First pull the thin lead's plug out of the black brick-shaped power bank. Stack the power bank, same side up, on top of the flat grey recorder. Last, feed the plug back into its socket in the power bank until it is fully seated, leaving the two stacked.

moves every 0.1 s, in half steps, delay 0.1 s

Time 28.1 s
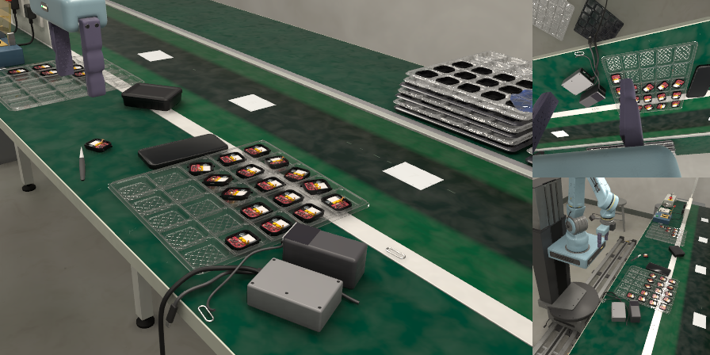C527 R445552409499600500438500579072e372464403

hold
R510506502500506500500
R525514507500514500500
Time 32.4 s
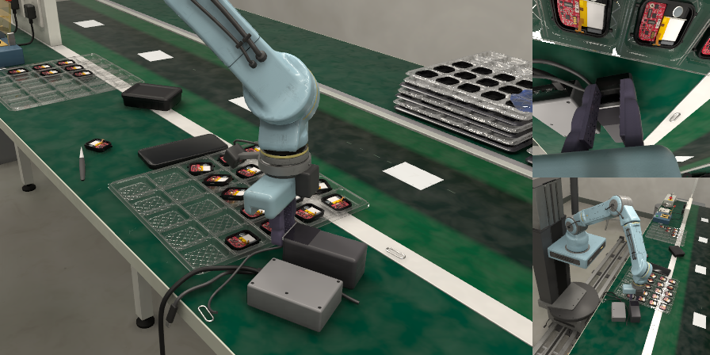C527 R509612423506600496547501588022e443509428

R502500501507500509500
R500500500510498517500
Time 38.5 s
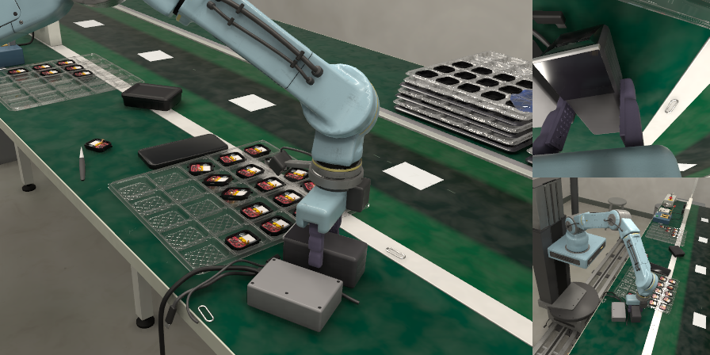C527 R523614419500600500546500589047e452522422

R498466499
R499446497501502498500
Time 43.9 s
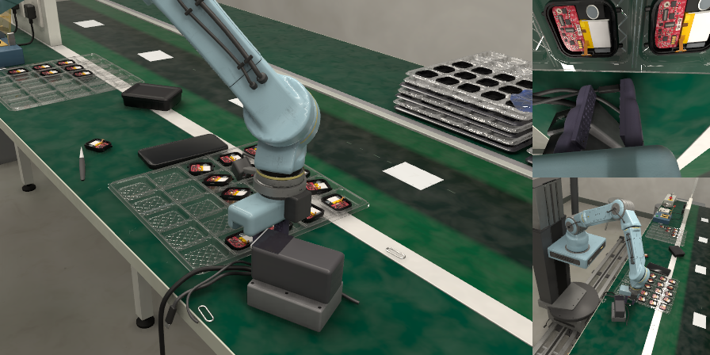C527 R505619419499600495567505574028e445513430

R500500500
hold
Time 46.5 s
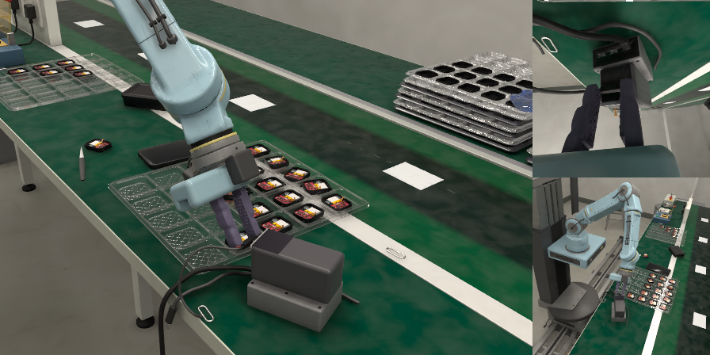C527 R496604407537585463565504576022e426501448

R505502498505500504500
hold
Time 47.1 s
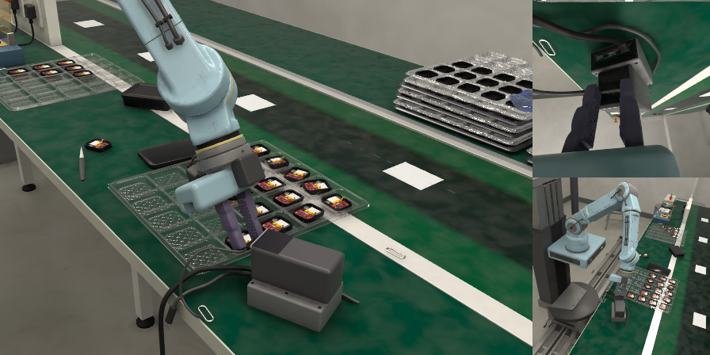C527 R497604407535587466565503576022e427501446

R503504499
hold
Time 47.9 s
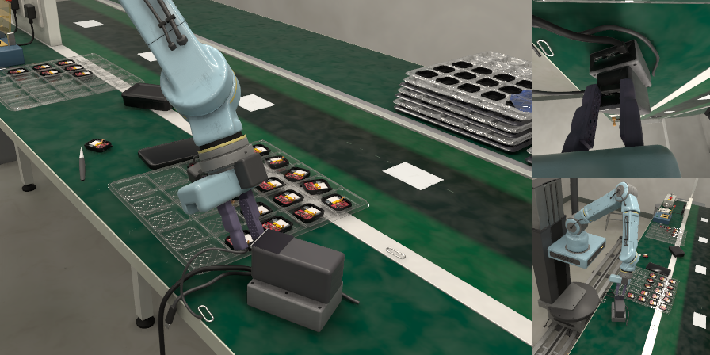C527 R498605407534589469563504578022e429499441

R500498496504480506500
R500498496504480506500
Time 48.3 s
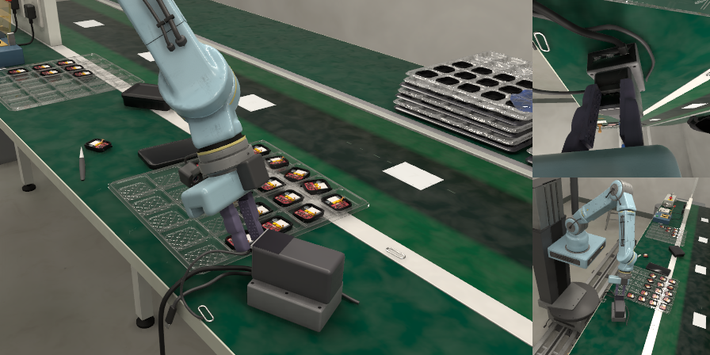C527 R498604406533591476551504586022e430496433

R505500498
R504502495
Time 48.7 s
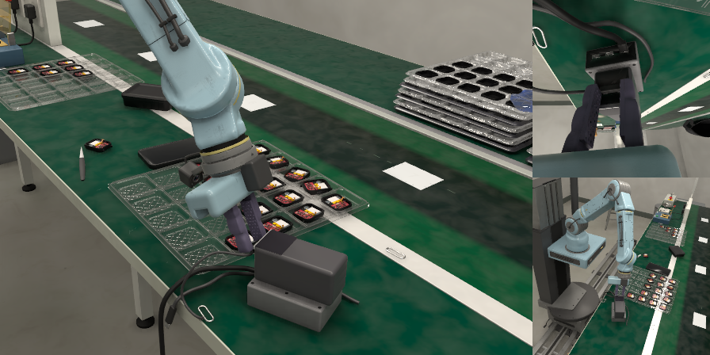C527 R499604406533592477551504586022e430496431

hold
hold
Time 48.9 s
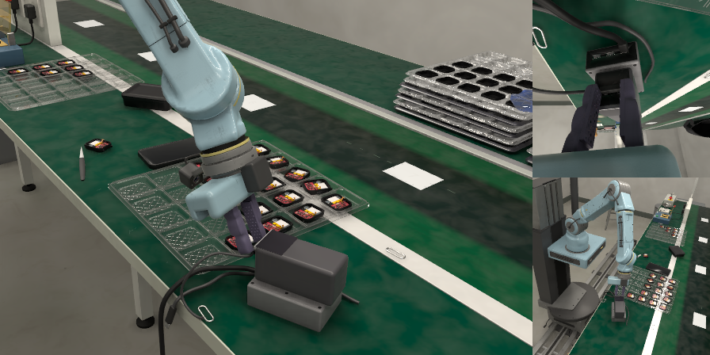C527 R499605406532592477551504586022e431496432

hold
R500500500498504499500
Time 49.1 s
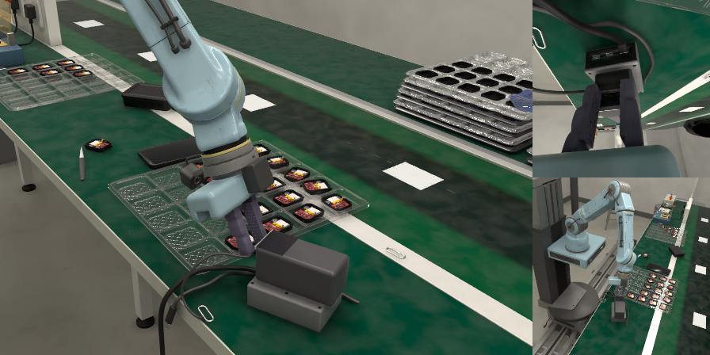C527 R499605406533592477551504586022e431496432

R497500501499508497500
R498498504498512495500
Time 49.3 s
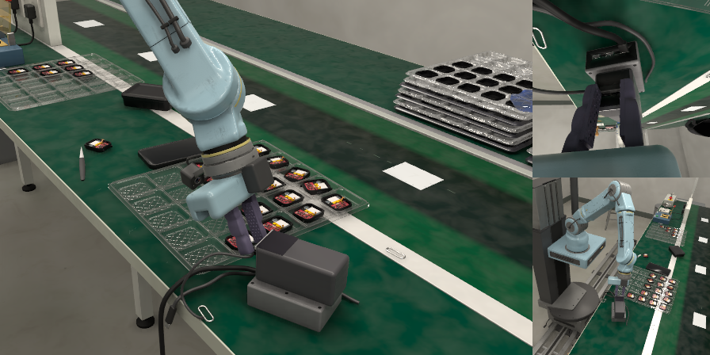C527 R499605406533591476553504585022e430497433

R497498501494516493500
R498498504492516492500
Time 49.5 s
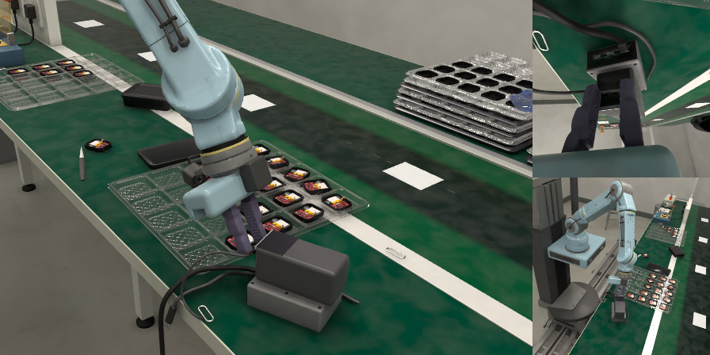C527 R498604406533590472558504581022e429498438

R501498503493516491500
R502498501494514493500
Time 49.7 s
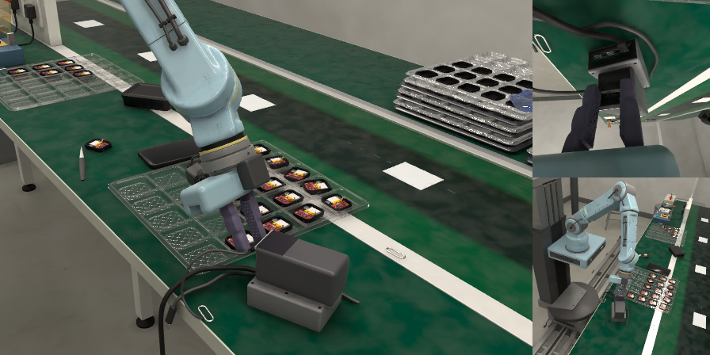C527 R498604406535588468563504577022e428500443

R502500501495510496500
R501500498
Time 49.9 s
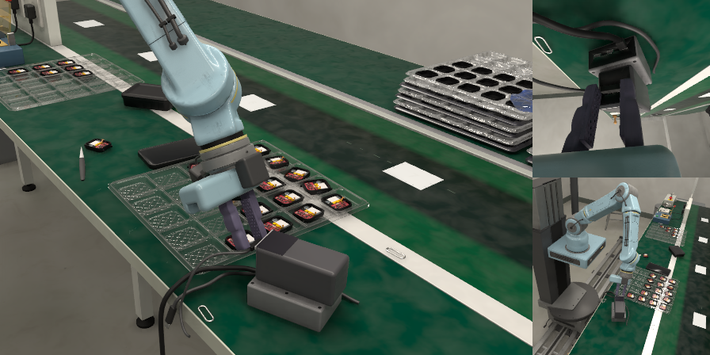C527 R499604406535587465566504575022e428502446

R501500498
hold
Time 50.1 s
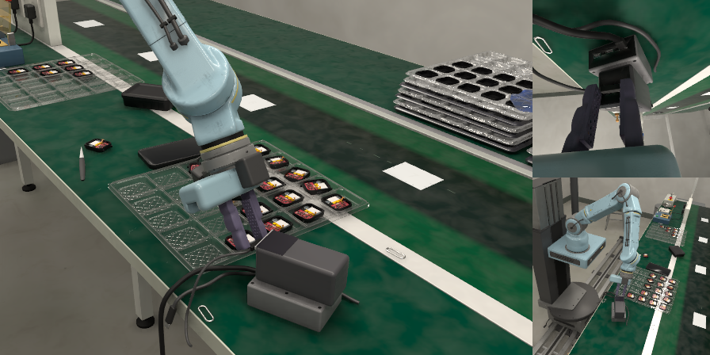C527 R499604406535587464567504574022e428502447

hold
hold
R503500499501500498500
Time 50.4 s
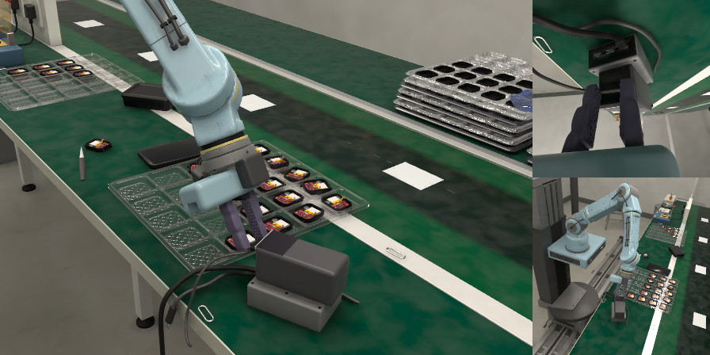C527 R499604406535587464567504575022e428502447

hold
hold
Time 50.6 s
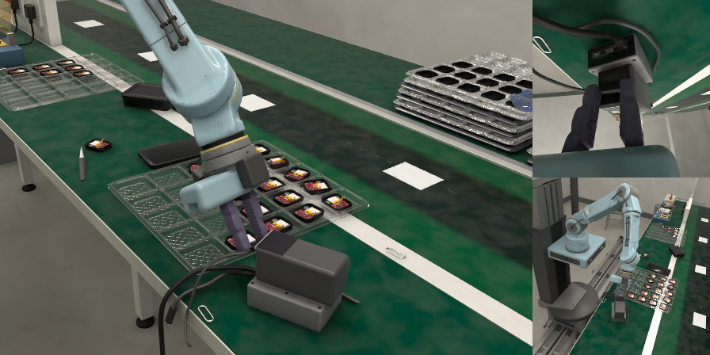C527 R499604406535587465567503575022e428502446

R500502500
R503502499
hold
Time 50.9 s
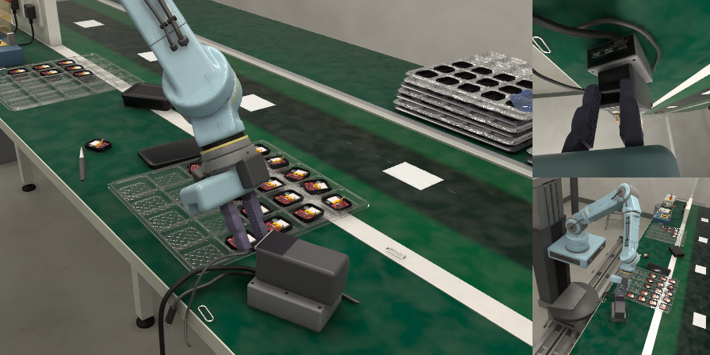C527 R499604406535587465567503575022e428502446

hold
R500502500
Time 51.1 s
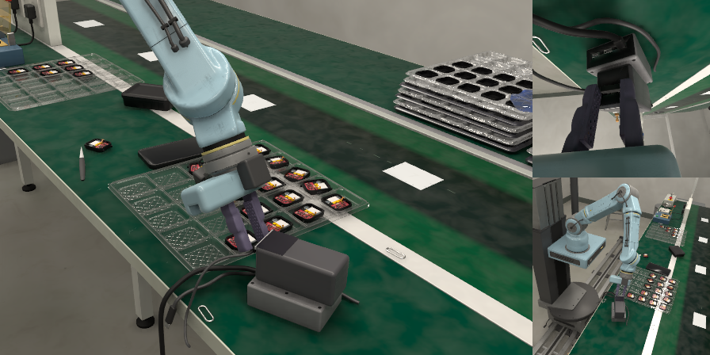C527 R499604406535587465567503575022e429502446

hold
hold
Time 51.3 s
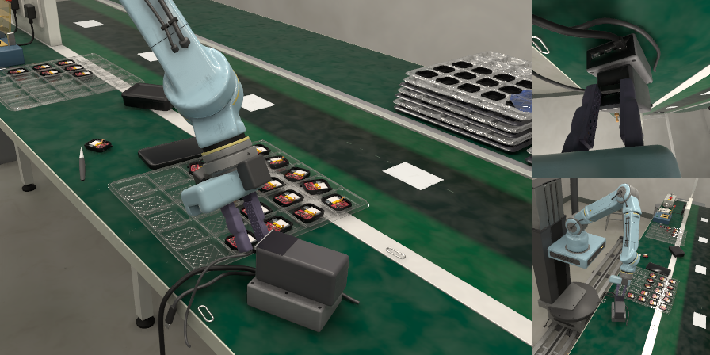C527 R499605406535587465567503575022e429502446

R500500500502500501500
R501500503504500502500
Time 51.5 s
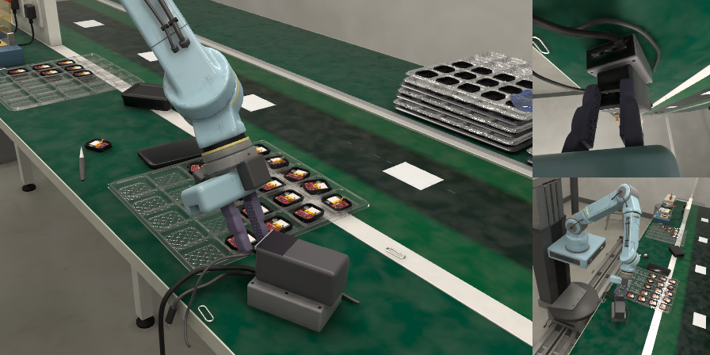C527 R499605406535587465567503575022e429502446

R501500503503498503500
R501500503503496503500
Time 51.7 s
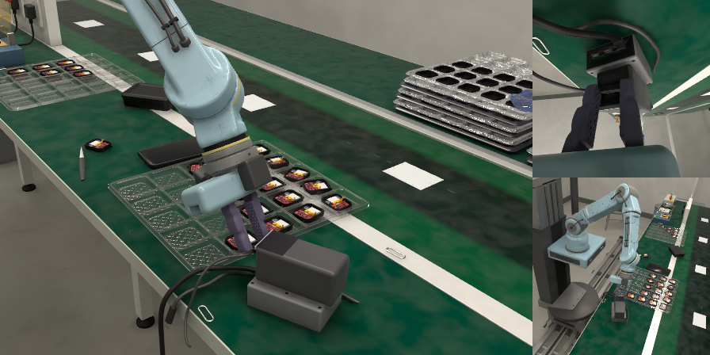C527 R500605406534588466566503575022e429502445

R500500500503492503500
R500500500503488503500
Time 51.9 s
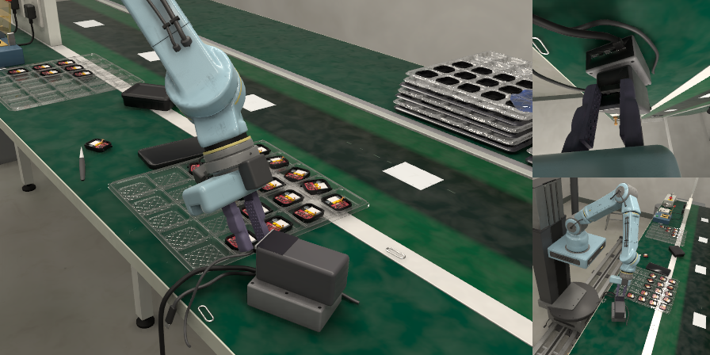C527 R500605406534588468564503577022e429501443

R500500500504486506500
R501500498504486506500
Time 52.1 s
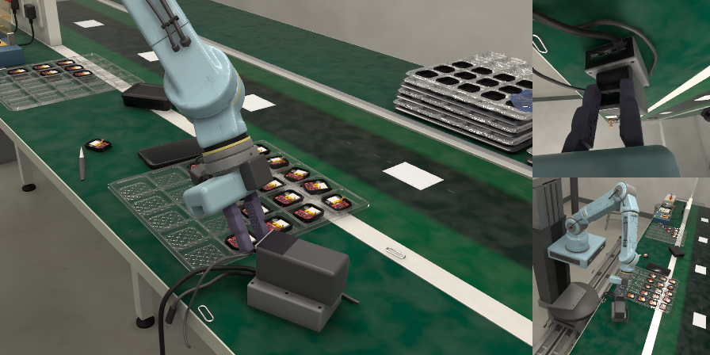C527 R499604406534589471560503580022e430499439

R501500498505486504500
R499500497503486503500
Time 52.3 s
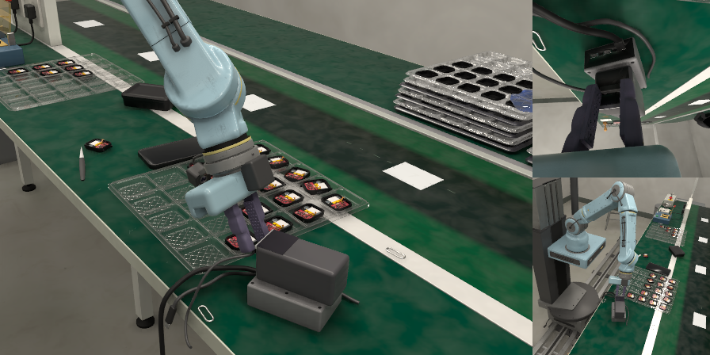C527 R500604406534590474556503583022e430497435

R502498496501492503500
R502500496501498503500
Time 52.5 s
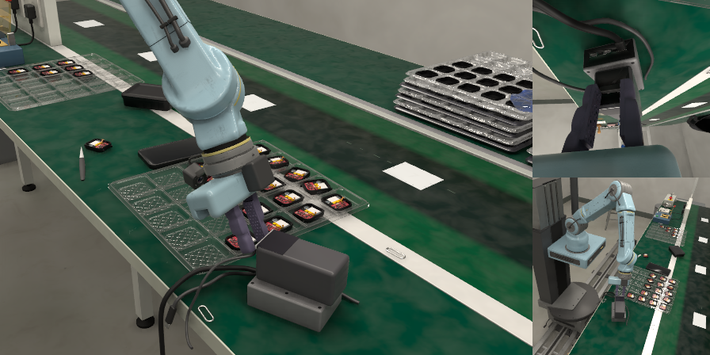C527 R500604406534591476553503585022e430497433

hold
hold
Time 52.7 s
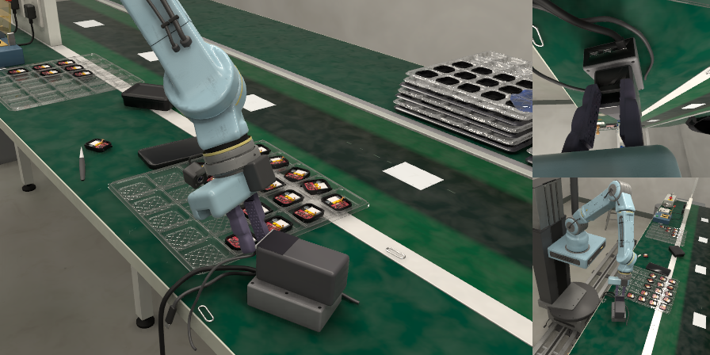C527 R500604406533591476552503585022e430496433

hold
hold
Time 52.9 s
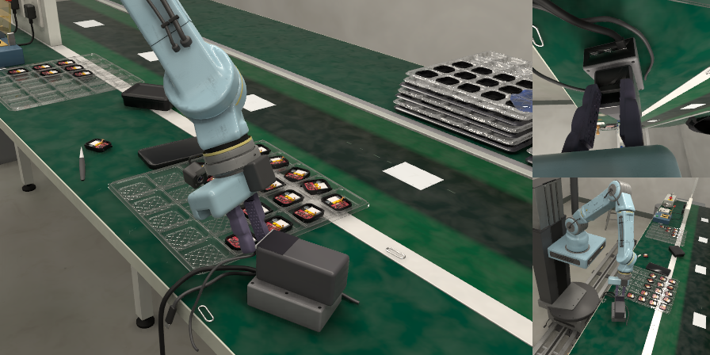C527 R500604405533591476553503585022e430496433

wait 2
R503500499
hold
R505502498
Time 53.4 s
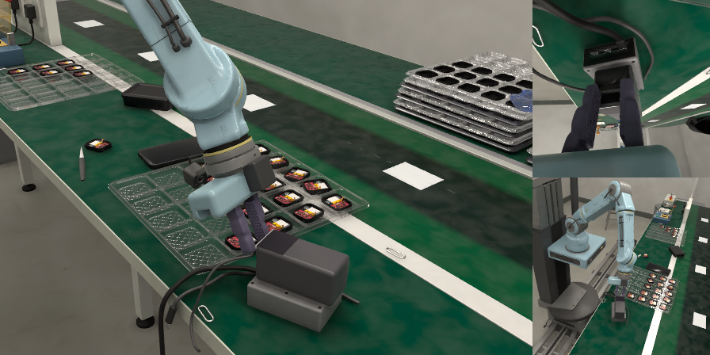C527 R500604405533591476553503585022e430497433

R505504498
hold
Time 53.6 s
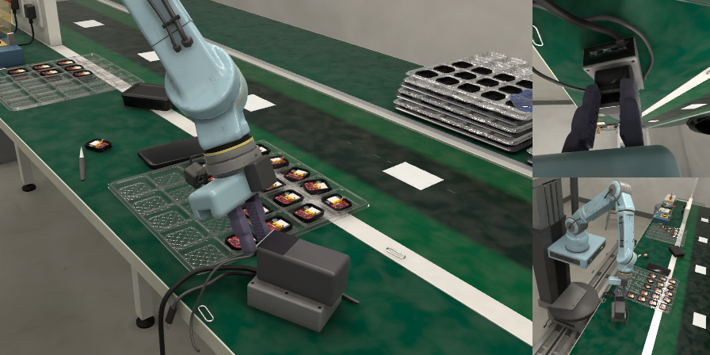C527 R500604405533591476553503585022e431497432

R501504498
hold
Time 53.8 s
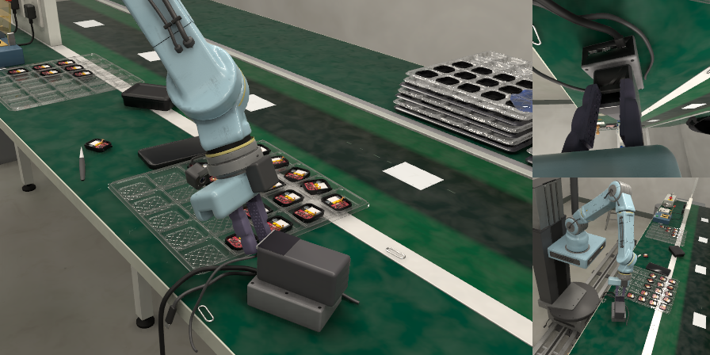C527 R501604405534591476553503585022e431497432

hold
R500502500500500500514
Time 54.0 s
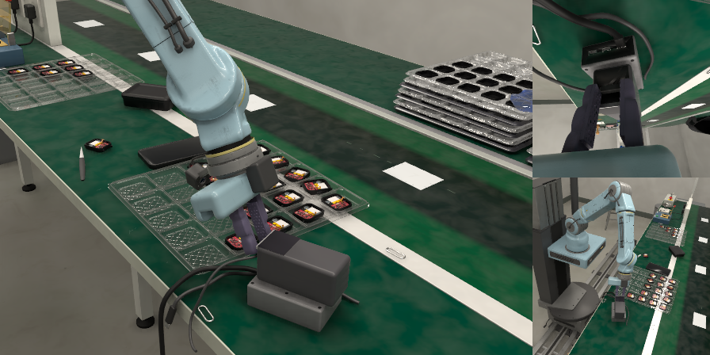C527 R501604405534591476553503585022e431497432

R502500501500500500506
hold
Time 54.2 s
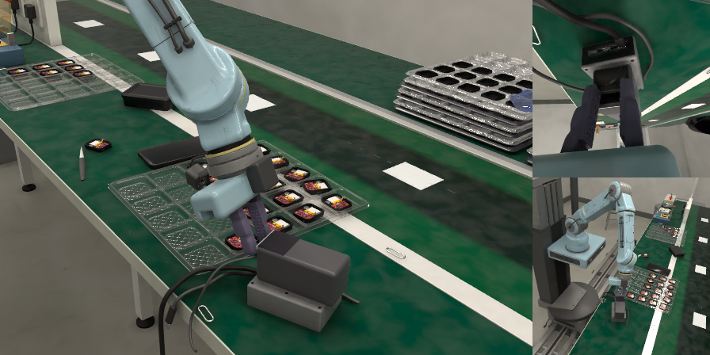C527 R501604405534591476553503585028e431497433

R499496502
R492482508
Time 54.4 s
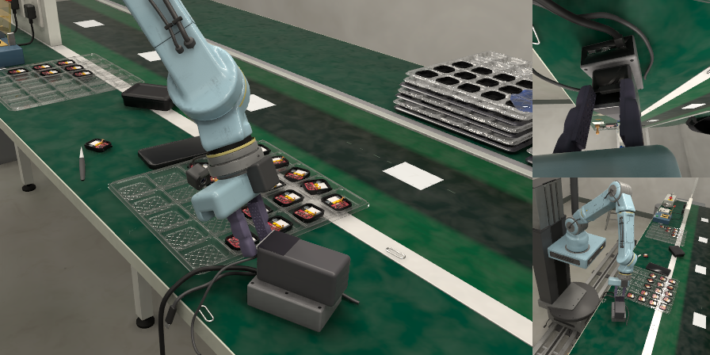C527 R501604405534591476553503585028e431497433

R484466513500500500522
R477452514
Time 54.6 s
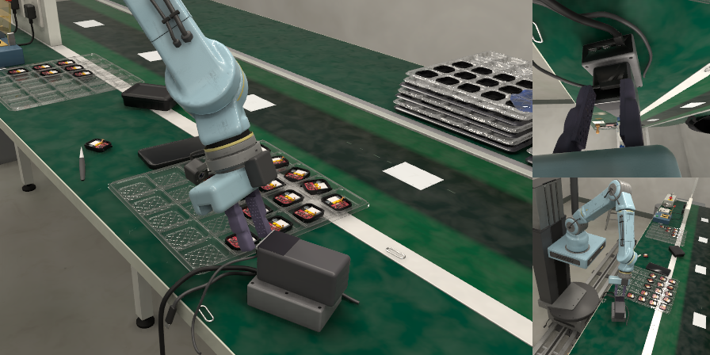C527 R499600406534591476553503585029e428494433

R474446515
R477454512
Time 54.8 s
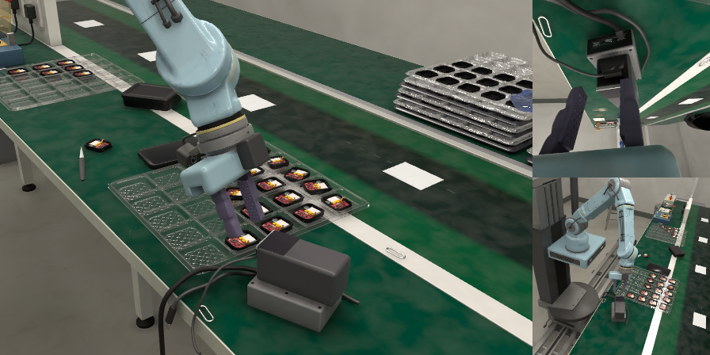C527 R496595408534591476553503585050e423490434

R485468509
R494486504
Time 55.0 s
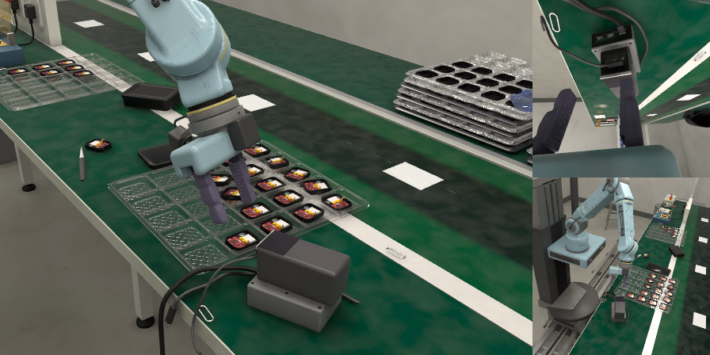C527 R494591409534591476553503585050e420488435

hold
hold
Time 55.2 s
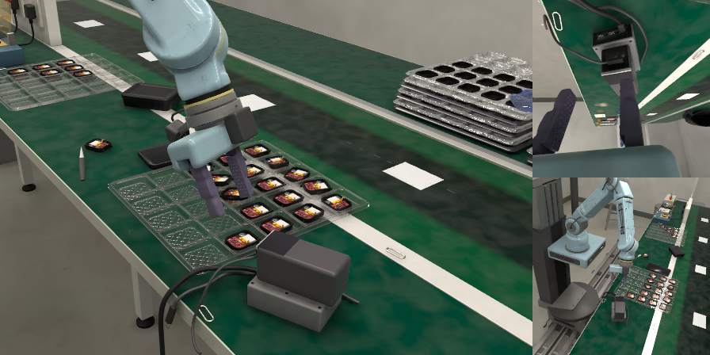C527 R494590409534591476553503585050e419488435

hold
hold
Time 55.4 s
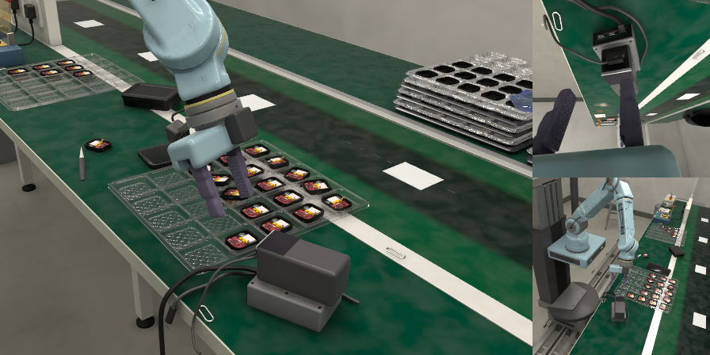C527 R494590409534591476553503585050e419488435

hold
hold
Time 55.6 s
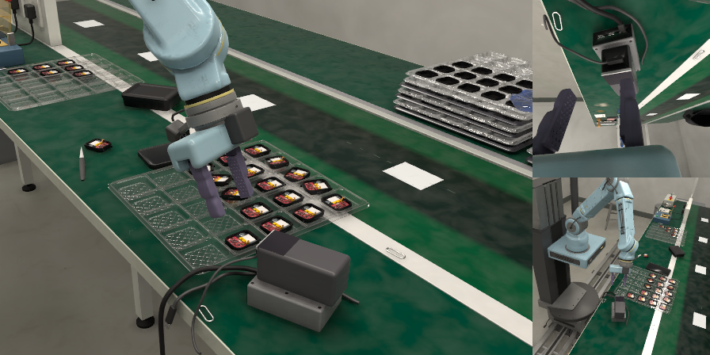C527 R494590409534591476553503585050e419488435

hold
hold
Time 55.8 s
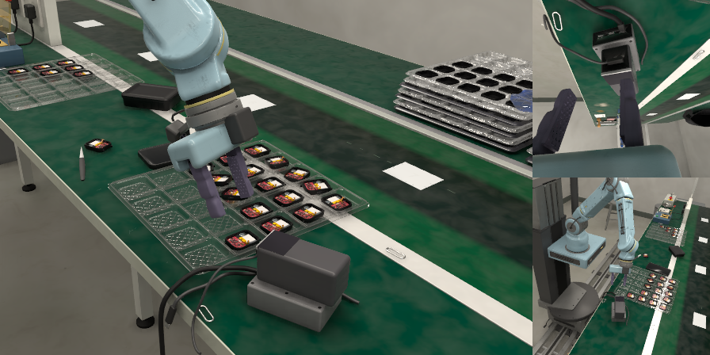C527 R494590409534591476553503585050e419488435

done
